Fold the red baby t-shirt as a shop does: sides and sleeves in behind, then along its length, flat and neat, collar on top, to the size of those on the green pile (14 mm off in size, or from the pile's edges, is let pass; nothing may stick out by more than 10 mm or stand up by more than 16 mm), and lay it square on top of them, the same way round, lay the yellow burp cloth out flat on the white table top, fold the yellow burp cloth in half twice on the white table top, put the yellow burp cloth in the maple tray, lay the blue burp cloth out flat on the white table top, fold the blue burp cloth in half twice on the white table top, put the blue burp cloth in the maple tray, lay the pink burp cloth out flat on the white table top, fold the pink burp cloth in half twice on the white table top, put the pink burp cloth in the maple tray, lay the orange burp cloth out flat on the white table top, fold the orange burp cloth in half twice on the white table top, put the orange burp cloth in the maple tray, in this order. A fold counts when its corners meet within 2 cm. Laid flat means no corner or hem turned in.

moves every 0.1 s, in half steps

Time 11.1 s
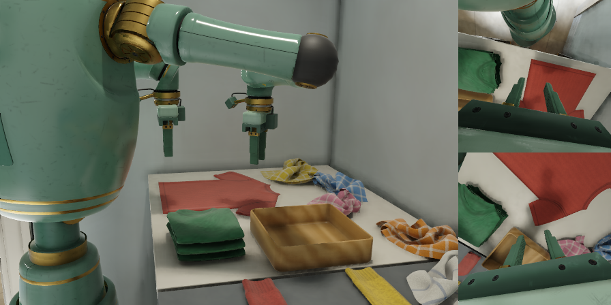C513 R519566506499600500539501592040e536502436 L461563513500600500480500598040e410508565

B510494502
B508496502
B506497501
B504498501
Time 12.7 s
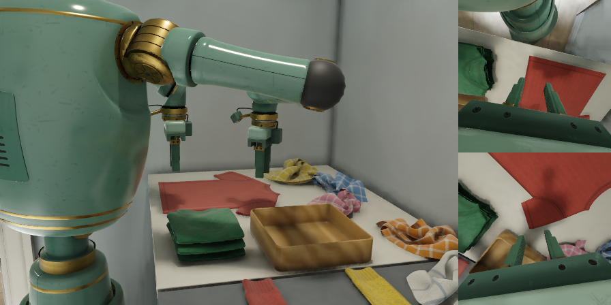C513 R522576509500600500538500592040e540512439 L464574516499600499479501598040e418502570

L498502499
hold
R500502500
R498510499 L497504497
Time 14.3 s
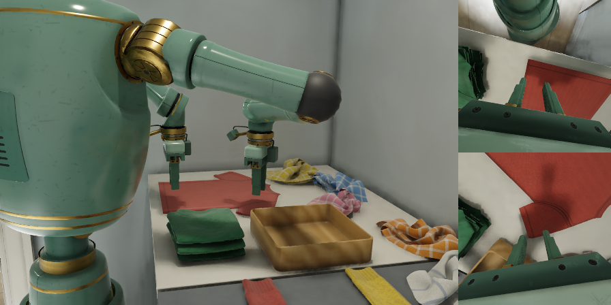C513 R520588510500600500537500593034e540518442 L464587516500600499478501598034e419510569

R494534500 L494538498
R494532500 L493538496
R497530500 L495536496
R497526500 L493530496
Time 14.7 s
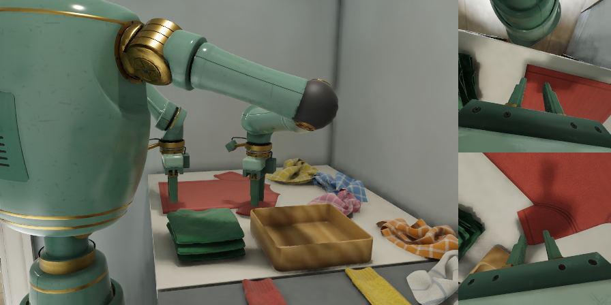C513 R519595510500600500537500593034e539522443 L463595515500600500478500598034e418516567

R497518500 L494524498
R497510500 L496514499
hold
hold
hold
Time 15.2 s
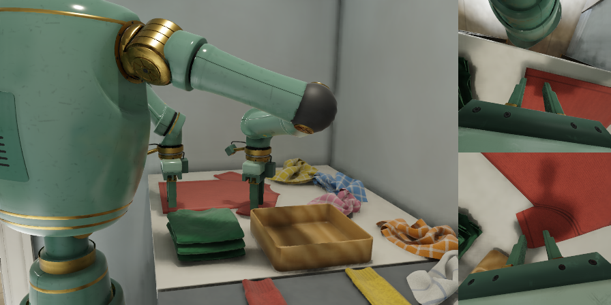C513 R519598510500600500537500593034e538523443 L462599515500600499478501598034e418518567

R500502500 L499502502
R502510501 L499510502
R500514503 L499514502
L499508502
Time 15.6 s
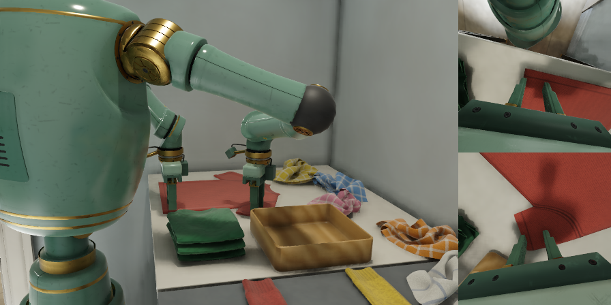C513 R519600510500600500537500593034e538524444 L462601515500600500478501598034e418519567

R500504500 L499504502
R500504500 L500504500
R498504499 L498504499
R498504499 L498504499
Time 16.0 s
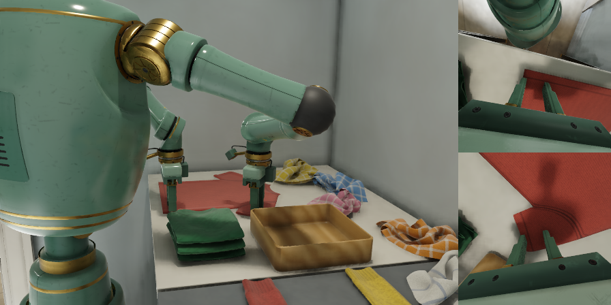C513 R519601510500600500537500593034e538525444 L462602515500600500478501598034e417520567

hold
R500504500 L500502500
R500504500 L500504500
R498504499 L500504500
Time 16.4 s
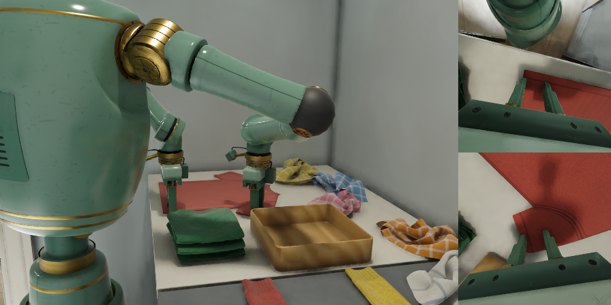C513 R519602510500600500537500593034e538525444 L461603515500600500478500598034e417521566

L500502500
hold
R500500500
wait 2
R500502500 L500502500
hold
R500502500 L498502499
hold
R500504500 L500504500
hold
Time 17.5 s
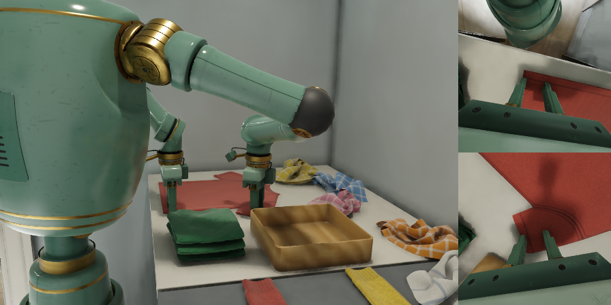C513 R519603510500600500537500593034e538525444 L462603515500600500478500598034e417521566

R500502500500500500495 L500504500500500500496
R500504503 L499502502
R502504504500500500493 L497502503500500500495
R502502504 L499504504
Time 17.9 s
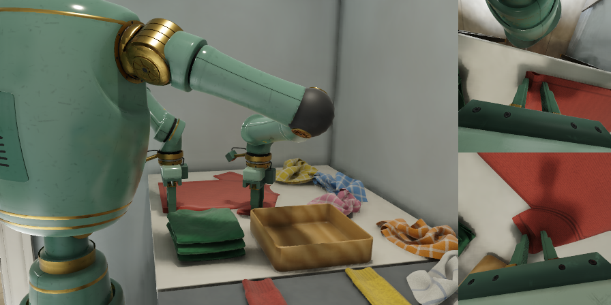C513 R519603511500600500537500593025e538526445 L461603516500600500478500598025e417521566

R503504505500500500496 L498504506499500502496
R503504505 L499504507
R502502504500500500496 L499504507500500500496
R502502507
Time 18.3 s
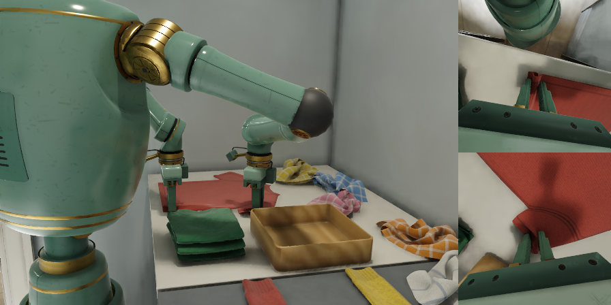C513 R520603512500600499537501593017e538526445 L461603517500600500478500598017e417521567

R502504507501500498495 L498504506500500500496
R502504507 L498504509
R502502504500500500497 L499504507500500500497
R503504505 L499504507
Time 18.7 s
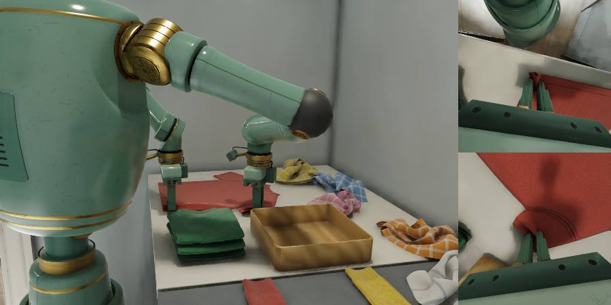C513 R520603513500600499536501593009e538527446 L461603517500600500478500598009e416521568

R503504505500500500497 L498504506500500500497
R503502505 L498504506
R502502504 L498504506
R500504503
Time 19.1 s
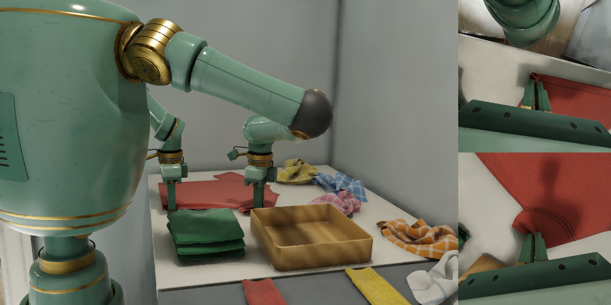C513 R520603514500600499536501593004e538527447 L461603518500600500478500598004e416521568

hold
hold
hold
hold
R500502500
hold
R500504500 L499502502
hold
L499504502
hold
hold
hold
hold
hold
hold
hold
hold
hold
hold
hold
R500502500
hold
R500504500
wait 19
R500502500
hold
R500504500
hold
hold
hold
L499506502
L499504502
hold
hold
R499496502500498500500 L499502502
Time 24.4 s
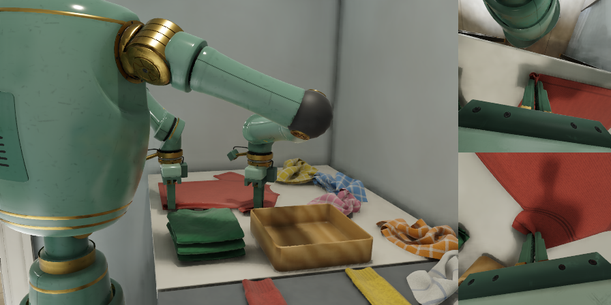C513 R520603514500600499536501593004e538527447 L461603519500600500478500598004e416521568

R499490504499496502500 L500498503497500500500
R499484507497494500500 L499496504496500499500
R496482507497492500500 L499494504496500499500
R496480507496492502500 L499494504496500499500
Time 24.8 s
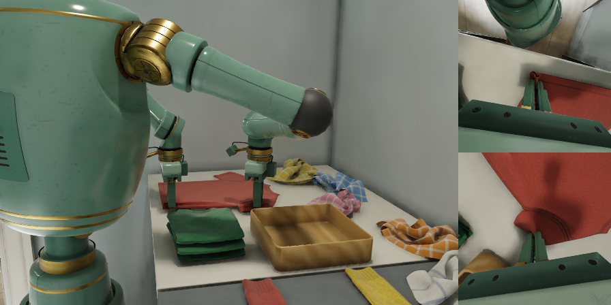C513 R520599515499600497531503595004e538526448 L461602519501600497478503598004e414521570

R498480509496492502500 L499494502496500499500
R497480513496492502500 L499492502493500499500
R496478515494490500500 L499492504493500499500
R494478516494488500500 L498492506494500498500
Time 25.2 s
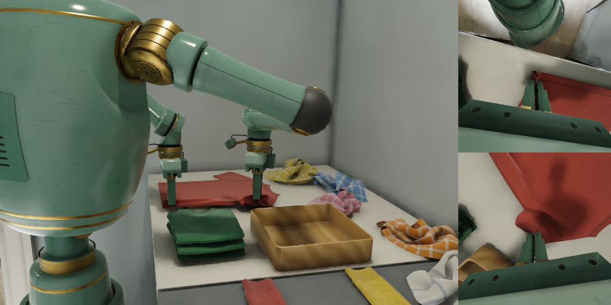C513 R519595518499600493524507597004e539526452 L461600520502600492478508597004e412521572

R494480516494488500500 L496490505491500498500
R494480519492482501500 L498490506488500498500
R493480523487476500500 L498492506487498497500
R494480529486474501500 L496492507487500497500
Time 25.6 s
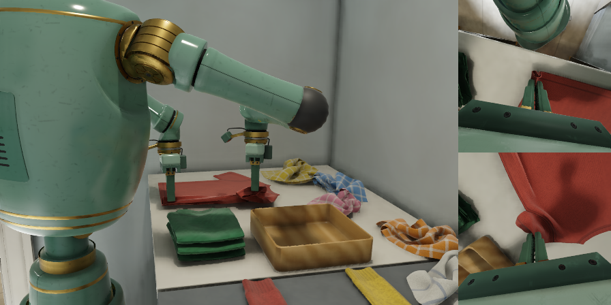C513 R518590523500599486509514599004e539527460 L460598522504599484478517596004e407521576

R493480533486474501500 L498492509485500496500
R492480535486472498500 L498492509484500497500
R489484535486472498500 L496492507484500497500
R489488538487472500500 L496494507484500497500
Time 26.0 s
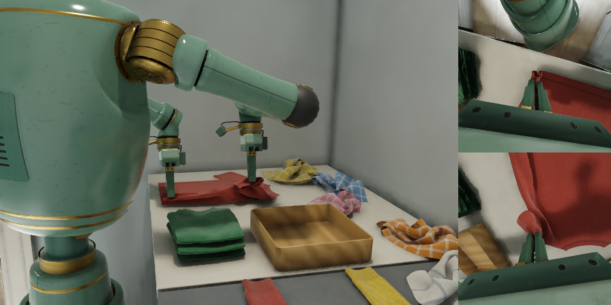C513 R516586531504597476488525596004e537526474 L460597524506596472479529593004e401523580

R490490536487472500500 L498496509484500497500
R490496536485472496500 L499498510483500496500
R492502538485472493500 L498500512483500496500
R491508539485474493500 L495500512483500496500
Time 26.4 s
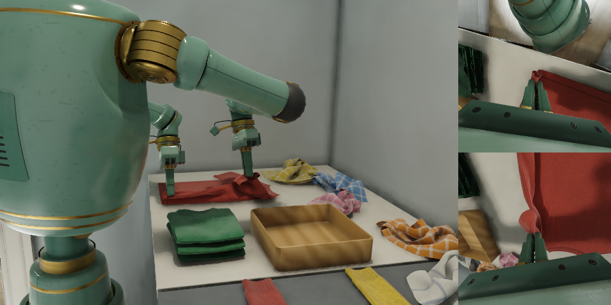C513 R514586539513593466469536588004e532526488 L459596526509591460480541589004e394527582

R489512538487476494500 L497498510483500496500
R489512538487474494500 L498500509481500494500
R489514535487474494500 L498502509481500494500
R491516532488474492500 L496502507483500496500
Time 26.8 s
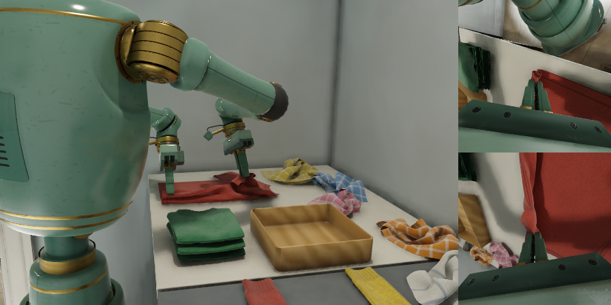C513 R513589546522589460457545578004e524527501 L459596528511585449482553583004e388532583

R494516529488476492500e464504543 L496504507483498496500
R492514528490480494500 L498504506484498497500
R497498503500500500500 L497498503500500500500
hold
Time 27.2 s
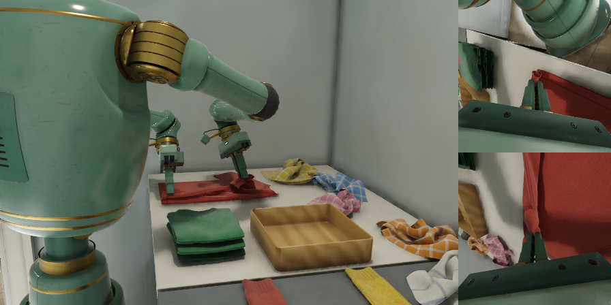C513 R512591549529586458451551571004e519528507 L459596528512582444482558580004e386534582

hold
hold
hold
L499500502
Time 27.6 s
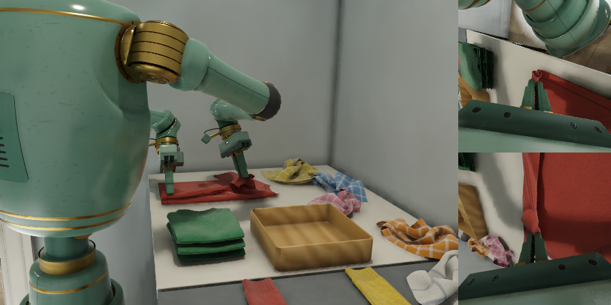C513 R512591549528587459451550571004e520527506 L459596527512582444482558580004e386534582

L500500494
L501500490
L503500487
L503500490
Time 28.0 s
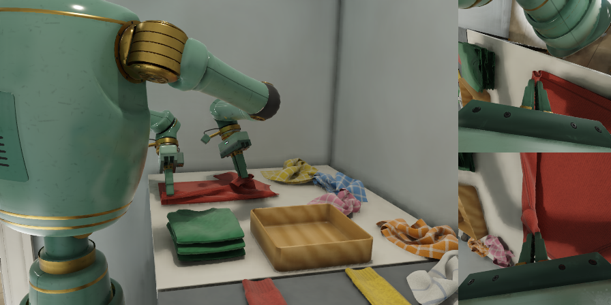C513 R512591550528586458451550571004e520528506 L459596526513582444482558580004e387534582

hold
hold
hold
hold
hold
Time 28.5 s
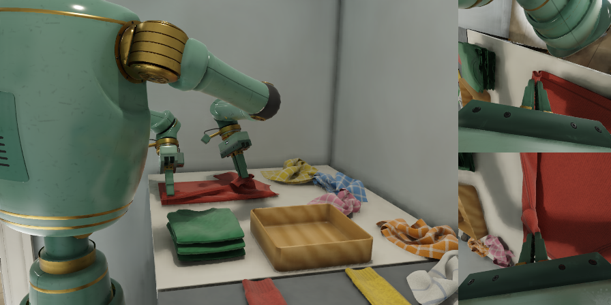C513 R512591550528586458451550571004e520527506 L459597525512582444482558580004e387534582

Le492520491
Le482548477
R498500499 Le479562466
Le481564460
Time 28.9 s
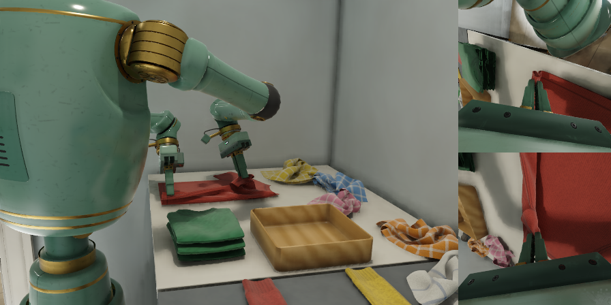C513 R512591550528586458451550571004e520528506 L459596525512582443482558580004e384543577

Le485562456
Le489560448
Le492556444
Le497546448
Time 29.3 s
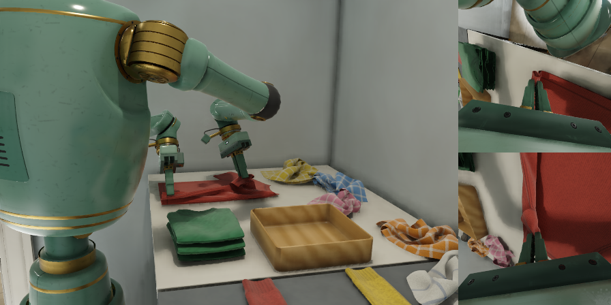C513 R512591550528586458451550571004e520528506 L459597525512582443482558580004e381556567

hold
hold
hold
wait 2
R499500502498498499500 L499498504497500500500
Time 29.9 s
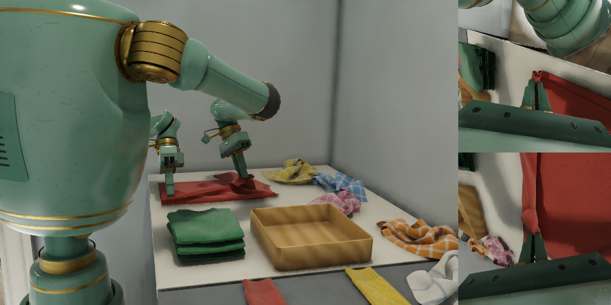C513 R512591550528586458451550571004e520528506 L459597525512582444482558580004e381559563

R498502506497496497500 L498498512494500498500
R498504509495494496500 L497500516493500496500
R497504510494490495500 L496500515490500497500
R497506510494490495500 L497500510488500498500
